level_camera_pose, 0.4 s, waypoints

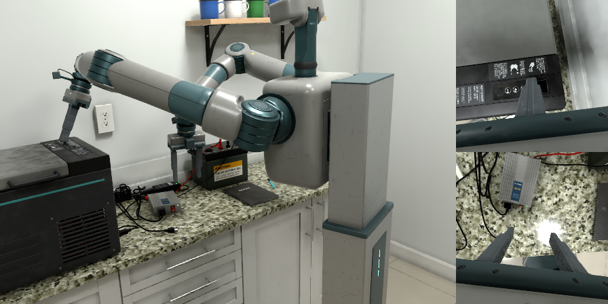R -174 523 1497, -6 99 10, 91 1 41, 80. L -573 338 1405, -34 90 -26, -61 0 79, 0. Base. Camera 694, -1 28 96, 100 4 0
R457631624494599510591501541080 L357584601466590474439500579000 B500500500

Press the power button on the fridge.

R477624623483594529588501548080 L357585601466590474439500579000
